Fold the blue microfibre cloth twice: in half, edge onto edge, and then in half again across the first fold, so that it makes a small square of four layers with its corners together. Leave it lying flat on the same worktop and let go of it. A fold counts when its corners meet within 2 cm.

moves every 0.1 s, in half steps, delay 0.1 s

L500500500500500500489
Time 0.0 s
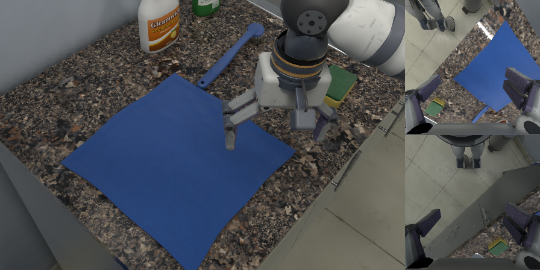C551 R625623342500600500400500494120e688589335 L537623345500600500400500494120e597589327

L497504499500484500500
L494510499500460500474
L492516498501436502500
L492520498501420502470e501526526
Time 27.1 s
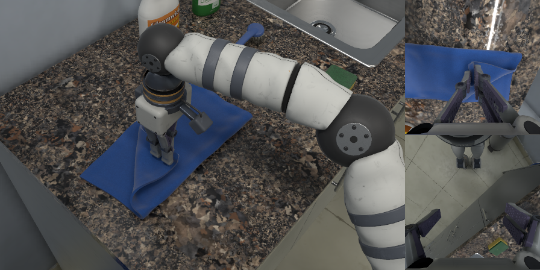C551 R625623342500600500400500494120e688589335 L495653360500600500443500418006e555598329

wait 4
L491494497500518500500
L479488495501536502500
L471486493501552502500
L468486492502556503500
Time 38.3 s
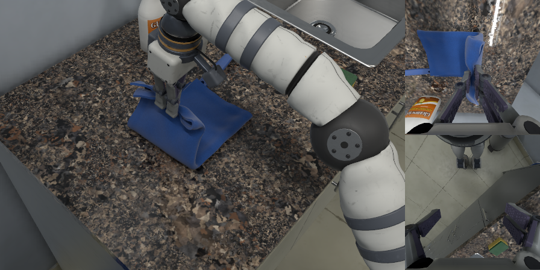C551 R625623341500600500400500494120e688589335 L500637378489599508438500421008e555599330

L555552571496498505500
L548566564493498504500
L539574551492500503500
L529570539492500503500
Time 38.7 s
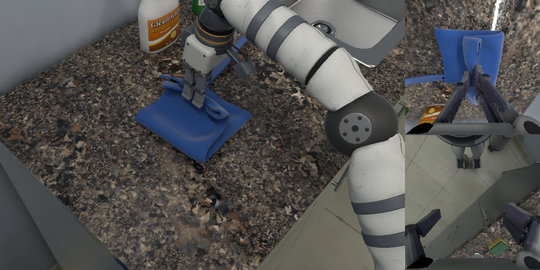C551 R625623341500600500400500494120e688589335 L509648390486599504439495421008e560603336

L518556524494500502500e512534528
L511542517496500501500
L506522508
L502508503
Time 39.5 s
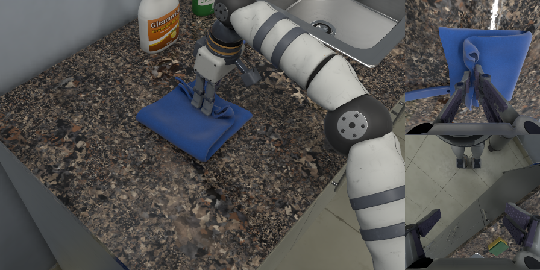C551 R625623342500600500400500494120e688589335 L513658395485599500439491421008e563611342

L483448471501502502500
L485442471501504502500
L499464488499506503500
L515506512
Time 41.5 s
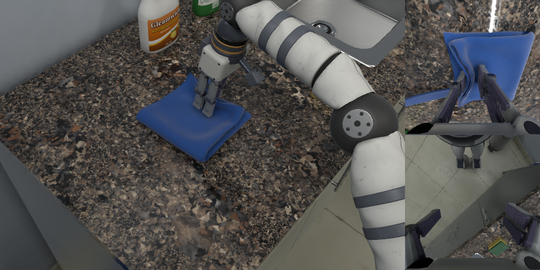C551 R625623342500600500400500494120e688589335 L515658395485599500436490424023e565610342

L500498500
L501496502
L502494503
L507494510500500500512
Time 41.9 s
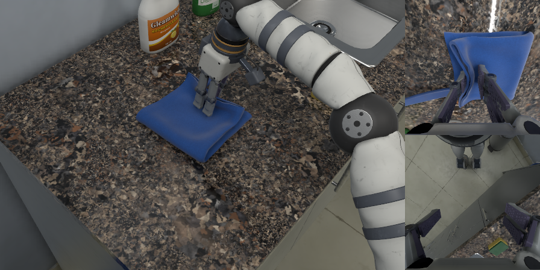C551 R625623342500600500400500494120e688589335 L515658395485599500436490424023e565610342

L514492517
L521486527501500502514
L527480533504500502500
L527470533511502505500
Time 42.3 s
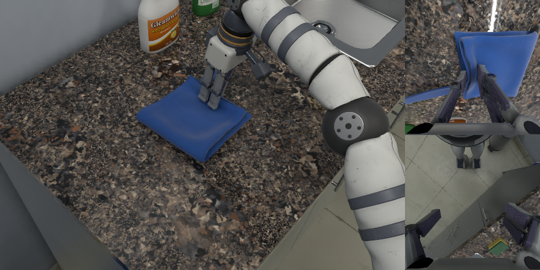C551 R625623342500600500400500494120e688589335 L519655400483599501436490424027e562614343

L522458529520502508500
L524440510520502508504
L532424486511500502500
L540420459498500494508
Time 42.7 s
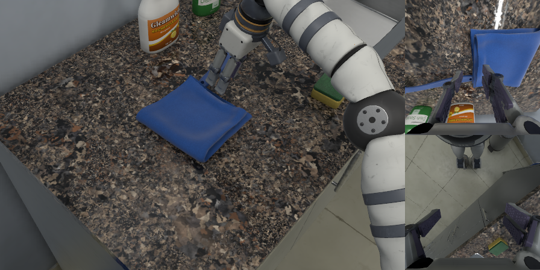C551 R625623342500600500400500494120e688589335 L524644402480597512435496424041e571604340

L539434433486500483500
L536452418480500477507e509468474
L529472415484500480500
L526484424490500485503
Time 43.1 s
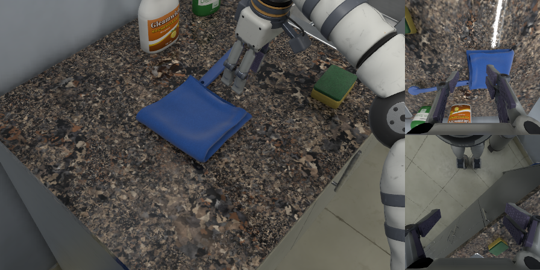C551 R625623341500600500400500494120e688589335 L531634390490599504435497424056e573598336

L519492436493500490500
L513496455496500493500
hold
hold
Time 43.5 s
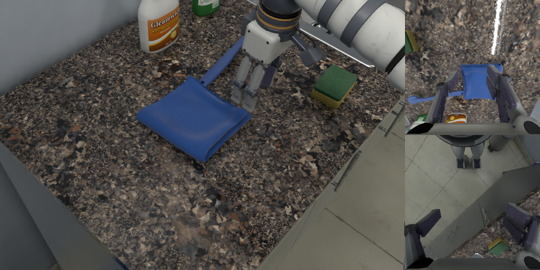C551 R625623341500600500400500494120e688589335 L534632379496600502435499424060e581590330

hold
hold
L467510508499498498488
L432524517498496497477
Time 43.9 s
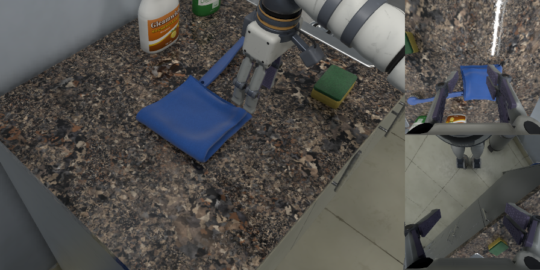C551 R625623341500600500400500494120e688589335 L534632379496600501435498424060e581590330

L404546526499494496500
L400564527503494498476
L416570523506494501500
L432572517506496501500
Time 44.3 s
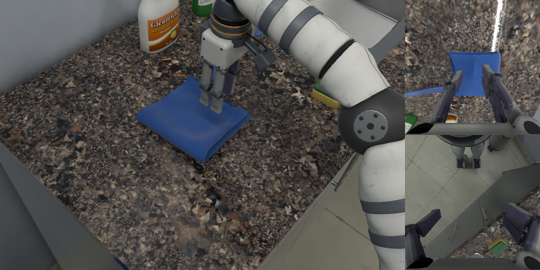C551 R625623342500600500400500494120e689589335 L515643384498600501438500422036e560602335

L454564514502498499500
L471552510498498497500
L485530506
L494512502
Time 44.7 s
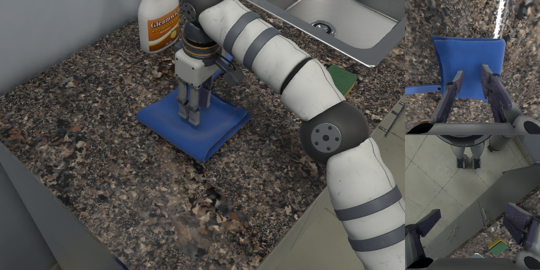C551 R625623342500600500400500494120e688589335 L508653386500600500439500421036e553609336

L498500501500500500500
hold
hold
hold
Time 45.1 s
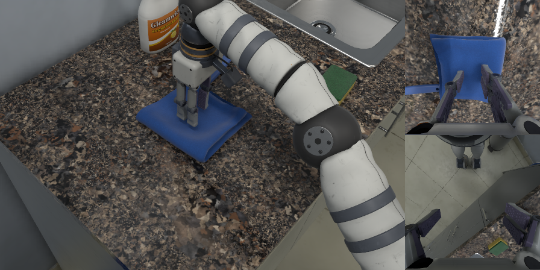C551 R625623342500600500400500494120e688589335 L508654386500600500439500421036e551611337

L500502500
L500508500
L500512500
L500512500
L502512499
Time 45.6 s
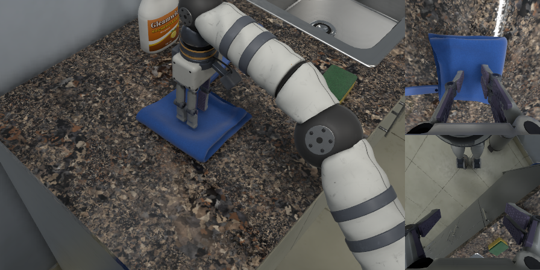C551 R625623342500600500400500494120e688589335 L508655386500600500439500421036e553610337

L500512500
L500512500
L500512500
L500512500
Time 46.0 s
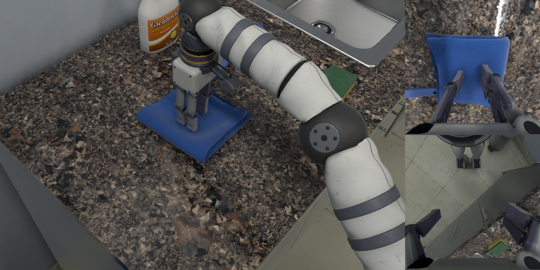C551 R625623342500600500400500494120e688589335 L508658386500600500439500421036e554610337

L500512500
L500514500
L500514500
L500498500
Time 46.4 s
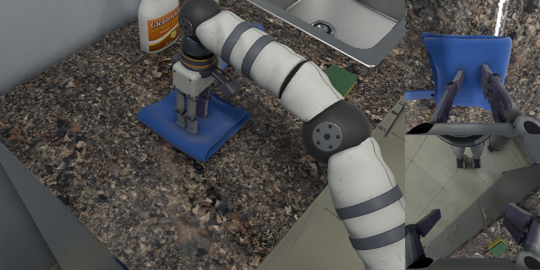C551 R625623341500600500400500494120e688589335 L508659386500600500439500421036e554610338

hold
hold
hold
hold
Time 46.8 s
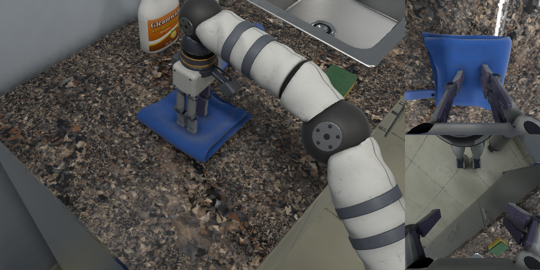C551 R625623342500600500400500494120e688589335 L508659386500600500439500421036e554610338

hold
L496502498
L493502493
L489502488
L487502485
L487500485
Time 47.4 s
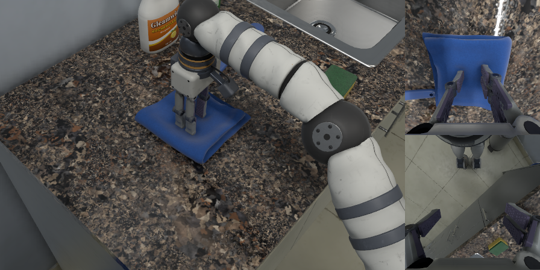C551 R625623342500600500400500494120e688589335 L507659385500600500439500421036e554609337

L487502485
L491502487
L494500492
L497490495
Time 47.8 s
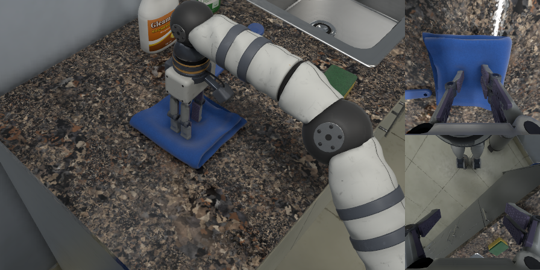C551 R625623342500600500400500494120e688589335 L505659382500600500439500421036e554607336

L498476497
L505450489
L515430480
L531420460
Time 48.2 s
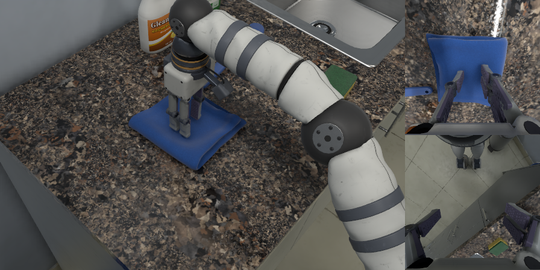C551 R625623342500600500400500494120e688589335 L505652380500600500439500421036e554604334

L543426442
L553436425e585422462
L555450421e592438469
L539472447e564468483
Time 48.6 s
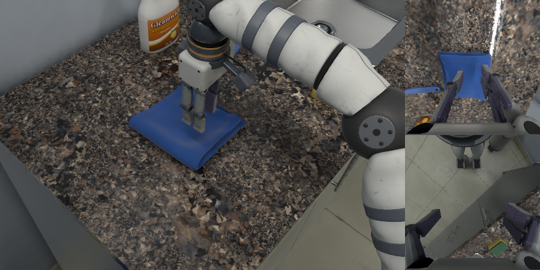C551 R625623342500600500400500494120e688589335 L514639368500600501439501421036e569589327

L519490478e527492496
hold
hold
hold
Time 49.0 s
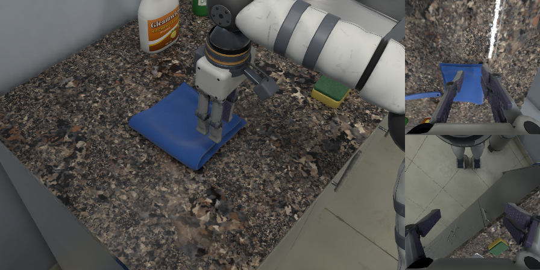C551 R625623342500600500400500494120e688589335 L517636364500600500439500421036e573588326

hold
hold
hold
hold
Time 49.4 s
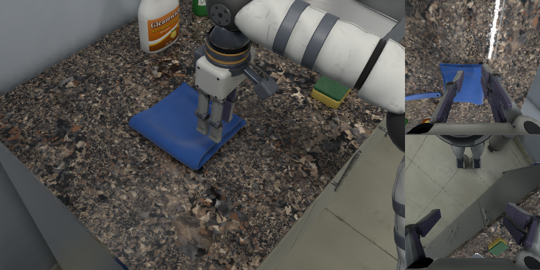C551 R625623342500600500400500494120e688589335 L517636364500600500439500421036e573588326

hold
hold
hold
hold
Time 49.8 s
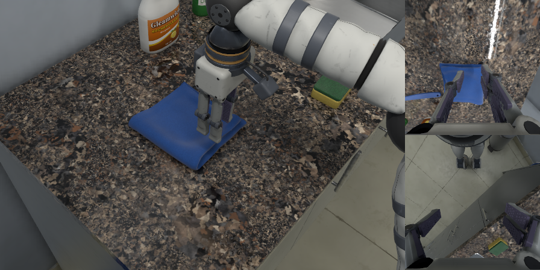C551 R625623342500600500400500494120e688589335 L517636364500600500439500421036e573588326

hold
hold
hold
hold
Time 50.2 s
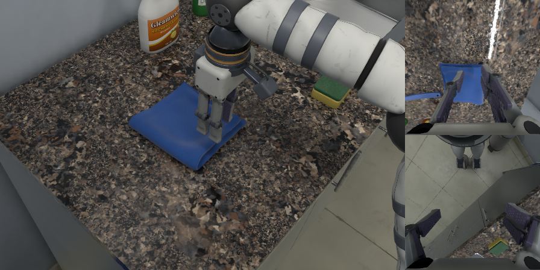C551 R625623342500600500400500494120e688589335 L517636364500600500439500421036e573588326

done
